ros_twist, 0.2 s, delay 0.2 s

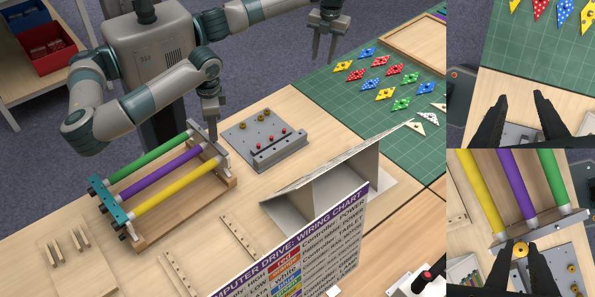R 503 -1 1054, 0 0 -100, -93 38 0, 24. L 397 499 1059, 0 0 -100, 87 50 0, 45. Base. Camera 1224 -318 1902, -58 28 -76, 49 87 -6

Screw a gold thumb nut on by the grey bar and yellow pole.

right_twist: {linear: {x: 0.000, y: -0.004, z: -0.023}, angular: {x: 0.00, y: 0.00, z: 0.00}}
right_gripper: {position: 0.019}
left_twist: {linear: {x: 0.000, y: 0.000, z: 0.000}, angular: {x: 0.00, y: 0.00, z: 0.00}}
left_gripper: {position: 0.045}
cmd_vel: {linear: {x: 0.000, y: 0.000}, angular: {z: 0.00}}
